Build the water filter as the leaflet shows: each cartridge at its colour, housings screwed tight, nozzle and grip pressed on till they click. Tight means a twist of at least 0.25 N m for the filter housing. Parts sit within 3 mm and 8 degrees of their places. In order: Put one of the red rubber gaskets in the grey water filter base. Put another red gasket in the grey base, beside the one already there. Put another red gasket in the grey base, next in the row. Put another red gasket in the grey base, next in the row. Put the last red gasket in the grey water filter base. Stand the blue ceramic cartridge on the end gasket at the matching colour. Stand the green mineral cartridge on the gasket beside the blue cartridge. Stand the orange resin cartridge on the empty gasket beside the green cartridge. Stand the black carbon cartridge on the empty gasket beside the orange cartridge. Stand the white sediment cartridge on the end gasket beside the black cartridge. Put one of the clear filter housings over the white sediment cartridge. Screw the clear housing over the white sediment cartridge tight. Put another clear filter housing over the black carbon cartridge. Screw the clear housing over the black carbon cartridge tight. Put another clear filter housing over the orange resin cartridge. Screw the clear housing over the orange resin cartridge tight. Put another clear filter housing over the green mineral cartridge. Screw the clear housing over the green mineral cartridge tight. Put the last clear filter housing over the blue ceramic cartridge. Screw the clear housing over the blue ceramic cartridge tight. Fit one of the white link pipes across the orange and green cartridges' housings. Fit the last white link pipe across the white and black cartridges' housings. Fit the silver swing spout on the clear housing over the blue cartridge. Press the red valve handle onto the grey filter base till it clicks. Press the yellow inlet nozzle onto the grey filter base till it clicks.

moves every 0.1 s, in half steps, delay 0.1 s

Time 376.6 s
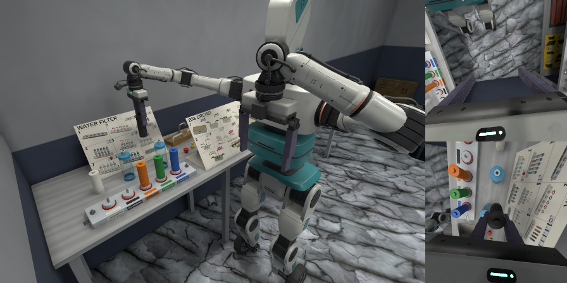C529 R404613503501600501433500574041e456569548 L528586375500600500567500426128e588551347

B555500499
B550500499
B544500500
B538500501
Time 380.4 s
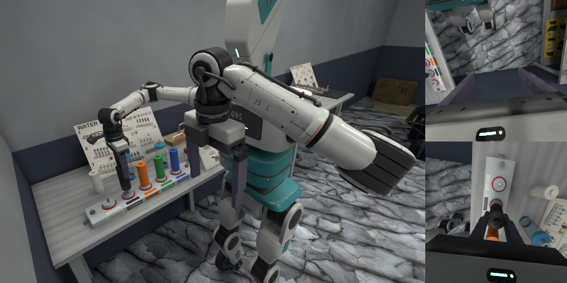C529 R403645443501600501433500574041e426576515 L500586350500600500567500426128e563551324

hold
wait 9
R502500500
hold
hold
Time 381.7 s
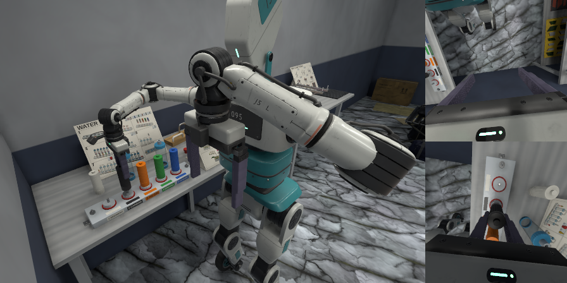C529 R403645443501600501433500574041e426576515 L500586350500600500567500426128e563551324

R500506500
R502510500
R502510500
R500510500
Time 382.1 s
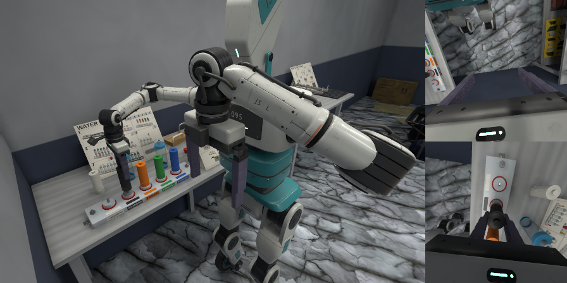C529 R403646443501600501433500574041e426576515 L500586350500600500567500426128e563551324

R500510500
R500512500
R500512500
R500510500
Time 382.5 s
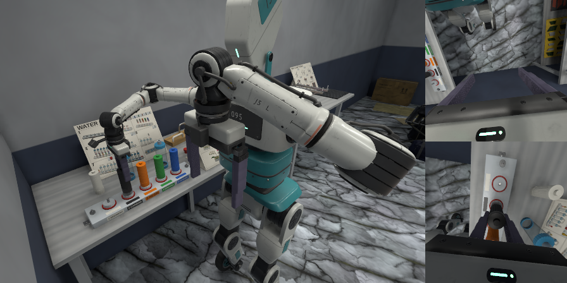C529 R403649443501600501433500574041e426577515 L500586350500600500567500426128e563551324

R500510500
R500510502
R500510500
R500508500
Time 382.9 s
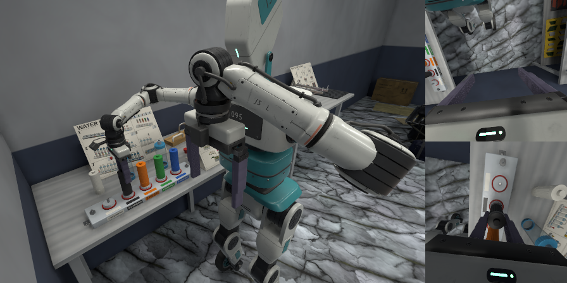C529 R403651443501600500433500574041e426577515 L500586350500600500567500426128e563551324

hold
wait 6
R500508502500500498521
hold
hold
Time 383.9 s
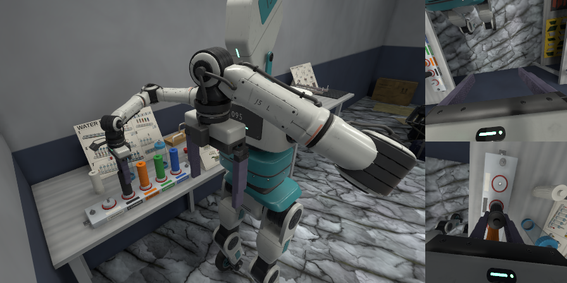C529 R403651443501600501433500574041e425577515 L500586350500600500567500426128e563551324

hold
R500504500
hold
hold
hold
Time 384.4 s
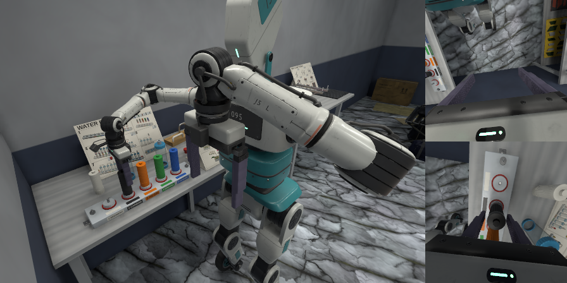C529 R403652443501600501433500574062e426578515 L500586350500600500567500426128e563551324

R500480500
R502460500
R502444500e500478504 Le500502500
R500436500500500500500
